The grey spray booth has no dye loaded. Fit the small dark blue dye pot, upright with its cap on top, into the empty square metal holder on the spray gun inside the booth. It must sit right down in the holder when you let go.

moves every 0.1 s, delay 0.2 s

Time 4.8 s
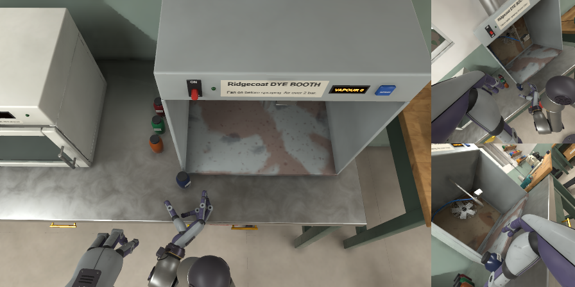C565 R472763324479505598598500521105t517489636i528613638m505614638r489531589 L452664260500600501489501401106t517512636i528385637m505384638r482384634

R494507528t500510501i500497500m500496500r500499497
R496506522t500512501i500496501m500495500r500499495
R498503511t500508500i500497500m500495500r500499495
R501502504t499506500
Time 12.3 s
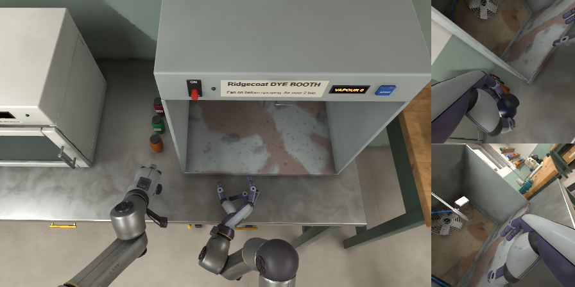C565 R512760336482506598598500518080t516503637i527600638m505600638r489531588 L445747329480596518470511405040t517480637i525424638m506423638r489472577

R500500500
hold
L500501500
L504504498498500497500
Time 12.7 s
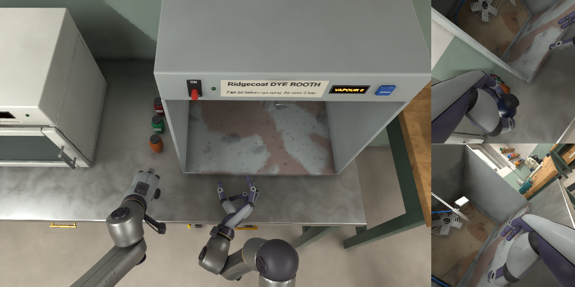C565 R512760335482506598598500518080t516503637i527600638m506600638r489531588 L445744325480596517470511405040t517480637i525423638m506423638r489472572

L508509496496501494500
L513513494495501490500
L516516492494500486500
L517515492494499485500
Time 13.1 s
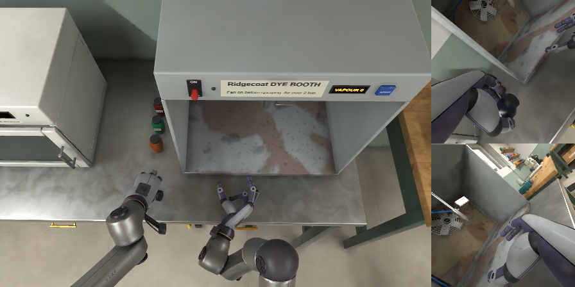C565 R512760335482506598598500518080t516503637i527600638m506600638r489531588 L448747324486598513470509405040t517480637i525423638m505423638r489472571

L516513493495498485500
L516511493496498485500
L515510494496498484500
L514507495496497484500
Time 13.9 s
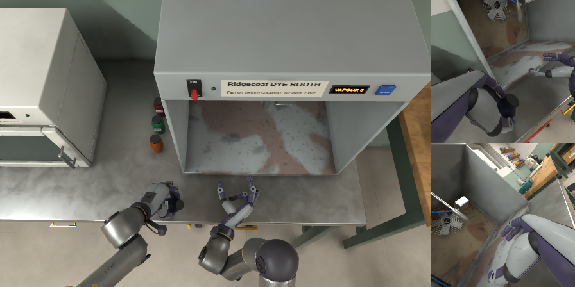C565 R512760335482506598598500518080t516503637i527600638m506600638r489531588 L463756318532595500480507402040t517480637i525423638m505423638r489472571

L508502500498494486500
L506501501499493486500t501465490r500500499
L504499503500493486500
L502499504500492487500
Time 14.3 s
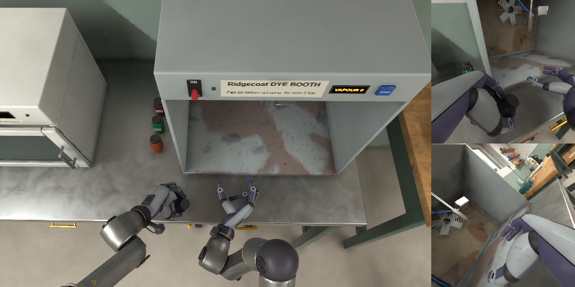C565 R512760335482506598598500518080t516503637i527600638m506600638r489531588 L468757318552585501490507401040t517480637i525423638m505423638r489472571

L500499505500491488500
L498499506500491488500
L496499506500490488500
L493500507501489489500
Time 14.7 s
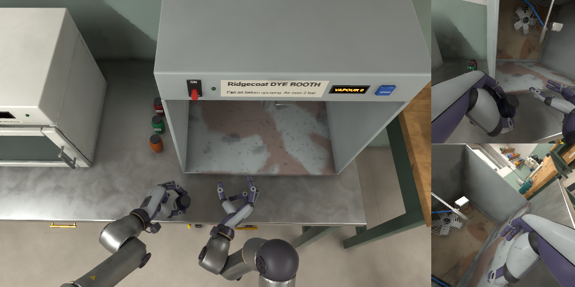C565 R512760335482506598598500518080t516503637i527600638m506600638r489531588 L469756320567573509505508400040t517480637i525423638m506423638r489472571

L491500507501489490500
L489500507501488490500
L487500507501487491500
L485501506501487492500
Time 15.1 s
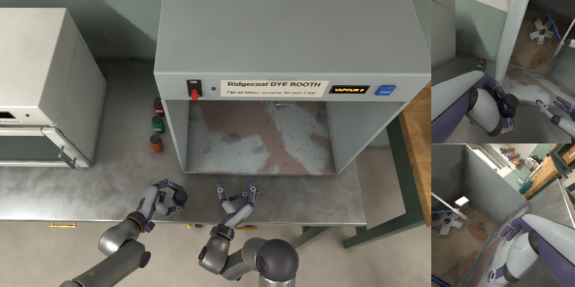C565 R512760335482506598598500518080t516503637i527600638m505600638r489531588 L466755324577561522523506403040t516480637i525423638m505423638r489472571

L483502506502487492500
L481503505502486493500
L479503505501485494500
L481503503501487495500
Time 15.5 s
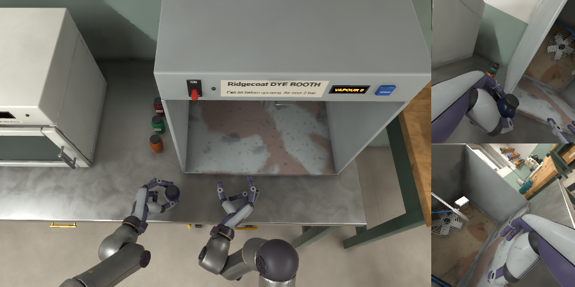C565 R512760335482506598598500518080t516503637i527600638m506600638r489531588 L459755327578550539543504410040t516480637i525424638m506423638r489472570

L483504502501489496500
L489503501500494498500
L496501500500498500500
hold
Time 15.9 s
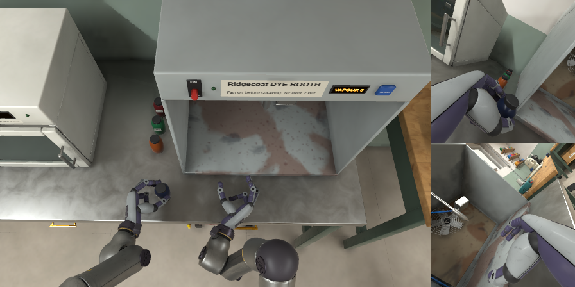C565 R512760335482506598598500518080t516503637i527600638m505600638r489531588 L451757329573544553558502419040t516480637i525424638m505423638r489472570

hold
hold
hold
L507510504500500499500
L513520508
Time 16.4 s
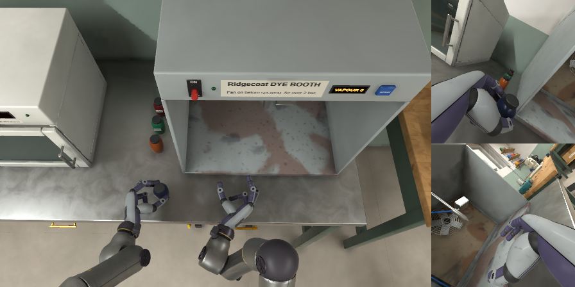C565 R512760335482506598598500518080t516503637i527600638m506600638r489531588 L450757329572544554559502419040t516480637i525424638m506423638r489472570

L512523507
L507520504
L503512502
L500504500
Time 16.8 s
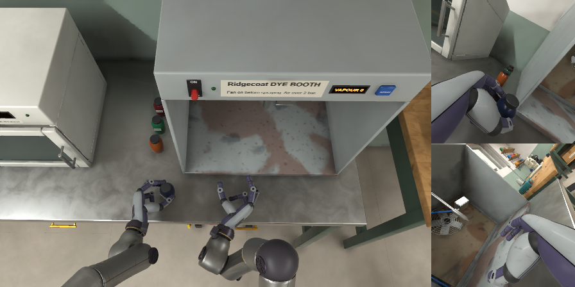C565 R512760335482506598598500518080t516503637i527600638m506600638r489531588 L455764332572543554559501419040t516480637i525424638m506423638r489472570

hold
hold
hold
L500502500501500499500
L500504500
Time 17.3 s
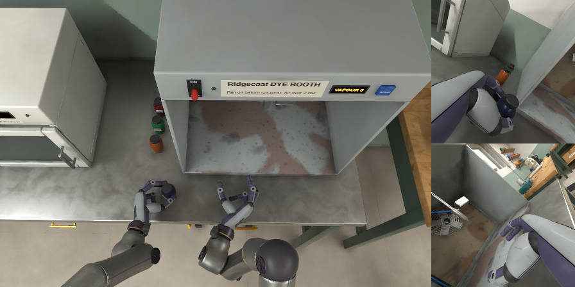C565 R512760335482506598598500518080t516503637i527600638m506600638r489531588 L455767332572543554559501419040t516480637i525424638m506423638r489472570

L500505500
L500506500
L500507500
L500499499
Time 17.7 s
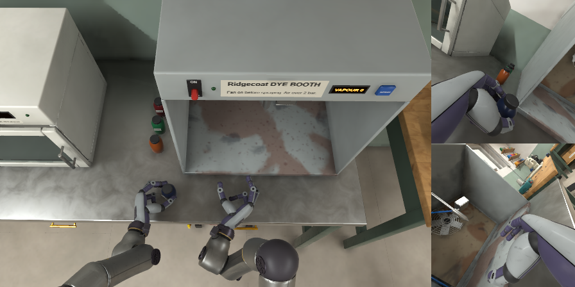C565 R512760335482506598598500518080t516503637i527600638m506600638r489531588 L455768332573542554559502419040t516480637i525424638m505423638r489472570

hold
hold
hold
hold
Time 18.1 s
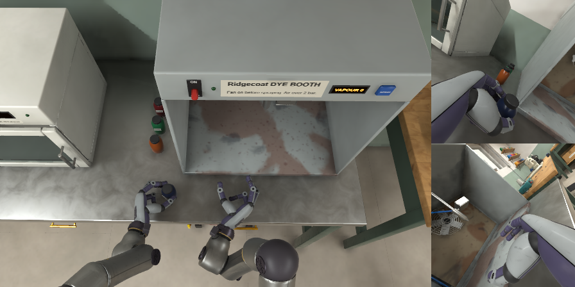C565 R512760335482506598598500518080t516503637i527600638m506600638r489531588 L455768332573542554559502419040t516480637i525424638m506423638r489472570

hold
Lt501479495i499511497m500511496
Lt500496500i500502500m500502500
Lt500501500i500499500m500499500
Lt500501500i500498500m500498500
Lt500501500i500498500m500498500
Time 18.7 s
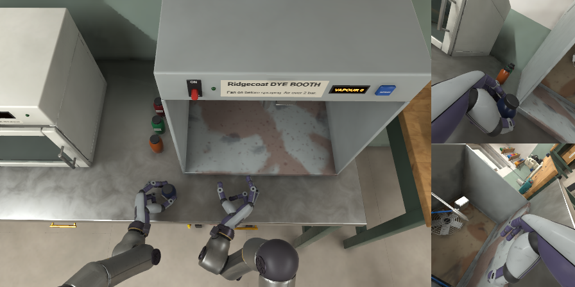C565 R512760335482506598598500518080t516503637i527600638m505600638r489531588 L455768332573542554559502419042t516481637i525423638m505423638r489472570

Lt500502500i500498500m500498500
Lt500505500i501492500m500493500r500500505
Lt500508500i501487500m500488500r500499510
Lt500512500i502484500m500484500r500498512
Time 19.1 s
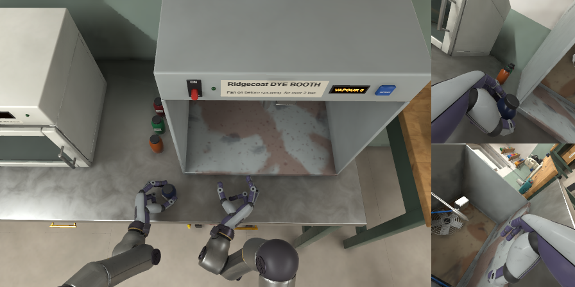C565 R512760335482506598598500518080t516503637i527600638m506600638r489531588 L455768332573542554559502419047t516484637i525421638m506420638r489472570

Lt500513500i502484500m500484500r500498510
Lt500509500r500498508
Lt500504500
Lr500499503
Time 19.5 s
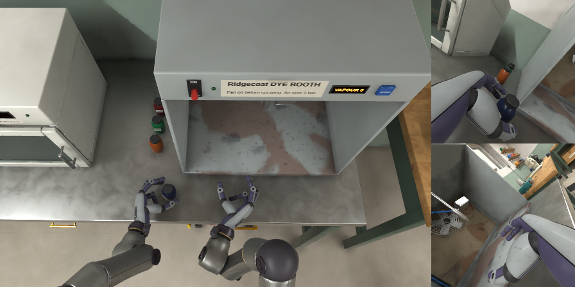C565 R512760335482506598598500518080t516503637i527600638m506600638r489531588 L455768332573542554559502419076t516496637i527403638m505403638r489471583

hold
R497500498 L497498498
R490501493 L489494492
R481503488500499500500 L479488485
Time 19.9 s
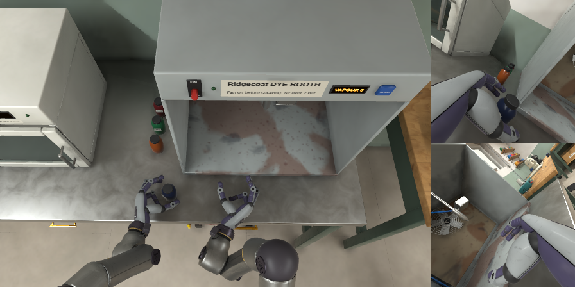C565 R512760335482506598598500518080t516503637i527600638m505600638r489531588 L455768332573542554559502419085t516500637i527398638m505398638r489469588

R474504483500498500500 L471483479
R469505479500498500500 L465480477
R466505479 L462478479
R465505480500498501500 L459476482
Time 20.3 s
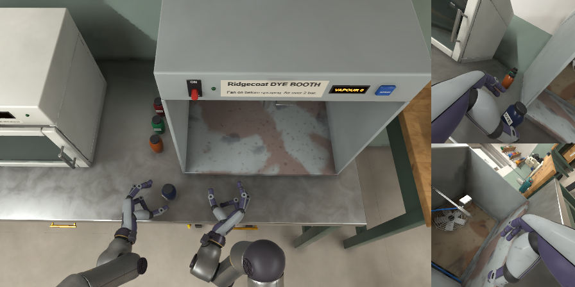C565 R503761329480506598598500520080t516503637i527600638m505600638r489531588 L445762325573542554559502419085t516500637i527398638m506398638r489469588

R464504481 L458475483
R463504483500499500500 L457475484
R461504485 L457475485
R461504486 L459475485
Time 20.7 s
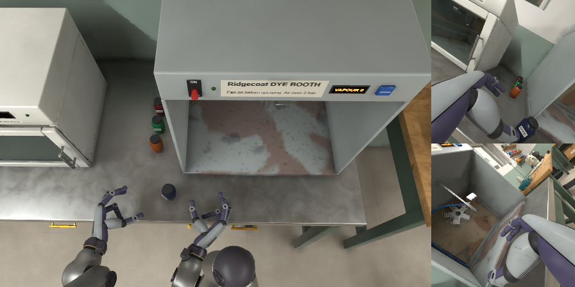C565 R487763321478505597598500522080t516503637i527600638m506600638r489531588 L426751317573542554559501419085t516500637i527398638m506398638r489469588

R460503487 L459476485500499500500
R462503494 L463478487
R464504506 L468481488
R470505517 L476486491
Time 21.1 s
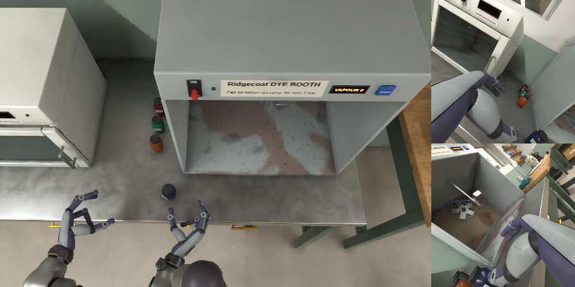C565 R469765315478505597598500522080t516503637i527600638m505600638r489531588 L408740311573542554559501420085t516500637i527398638m505398638r489469588

R480505525 L487492496
R490504528
R494503524
R496502518
